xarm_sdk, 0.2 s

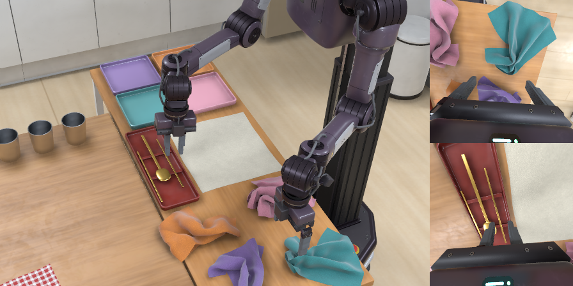R 524 7 67, 9 9 -99, -98 16 -8, 28. L 392 442 109, 0 0 -100, 0 100 0, 110. Base. Camera 1023 1300 1339, -33 -67 -67, -91 42 3
right.set_servo_cartesian([524.4, 7.3, 67.4, -175.5, 5.7, -98.8])
right.set_gripper_position(215)
left.set_servo_cartesian([391.7, 441.9, 109.4, -179.9, -0.1, 180.0])
left.set_gripper_position(850)
base.move(0.0, 0.0, 0.0)

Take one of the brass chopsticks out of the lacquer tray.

right.set_servo_cartesian([529.4, 7.0, 63.5, -178.7, 1.8, -93.6])
left.set_servo_cartesian([392.0, 442.0, 109.1, -180.0, -0.2, 180.0])
base.move(-0.1, -0.1, 0.0)
